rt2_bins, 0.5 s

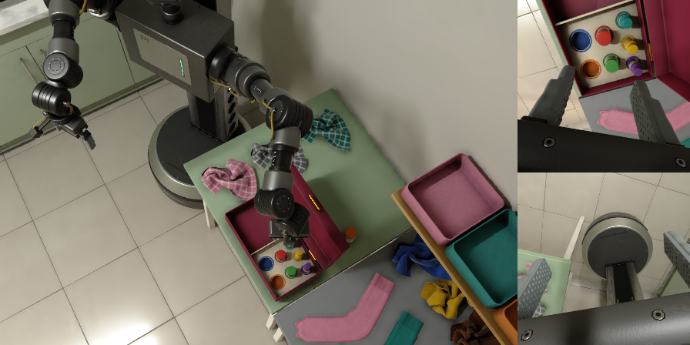R 540 -16 405, 0 0 -100, 0 -100 0, 110. L 443 660 281, -6 -4 -100, -54 84 0, 55. Base. Camera 889 772 1753, -36 -18 -91, -51 86 3

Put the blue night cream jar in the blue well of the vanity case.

0 128 128 128 128 128 128 0 96 127 145 124 134 198 121 128 128 128
